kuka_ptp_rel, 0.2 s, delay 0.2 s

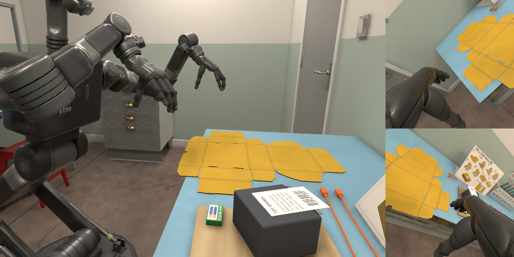R joints 105 25 -65 121 -111 112 -95, 434 -47 202, 0 0 -100, 100 0 0, 96, tips 15 -12 123, 21 106 124, 4 106 125, -13 107 122, -28 104 102. L joints 45 66 10 112 70 -105 16, 439 448 188, 0 0 -100, -100 0 0, 96, tips 15 12 123, 21 -106 124, 4 -106 125, -13 -107 122, -28 -104 102. Torso joints 180. Base. Camera 791 -696 356, -34 90 -29, 94 35 0

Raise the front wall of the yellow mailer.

R: PTP_REL {A1 -0.04, A2 0.14, A3 0.05, A4 0.07, A5 0.01, A6 -0.05, A7 -0.05}
L: PTP_REL {A1 0.19, A2 0.01, A3 -0.19, A4 0.08, A5 0.00, A6 -0.05, A7 0.12}
SET_base({forward -2.0, left 15.3, turn_left -1.16})
